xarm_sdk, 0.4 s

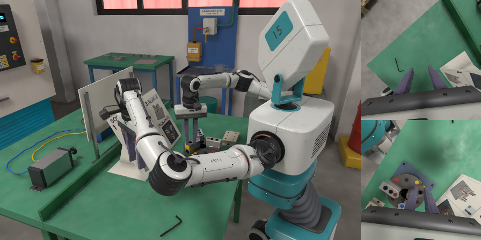R 397 135 135, 0 0 -100, 64 76 0, 21. L 379 441 198, 0 0 -100, 99 -16 0, 50. Base. Camera -234 885 697, 61 -67 -42, -74 -67 -2
right.set_servo_cartesian([396.6, 135.5, 135.0, 179.9, -0.2, 139.9])
right.set_gripper_position(138)
left.set_servo_cartesian([379.1, 440.6, 198.4, 179.9, 0.1, 80.8])
left.set_gripper_position(330)
base.move(0.0, 0.0, 0.0)

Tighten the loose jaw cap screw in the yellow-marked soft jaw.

right.set_servo_cartesian([398.8, 134.3, 132.0, 179.9, -0.1, 138.8])
right.set_gripper_position(3)
left.set_servo_cartesian([379.5, 440.5, 198.4, 180.0, 0.1, 80.8])
base.move(-0.1, -0.1, 0.0)
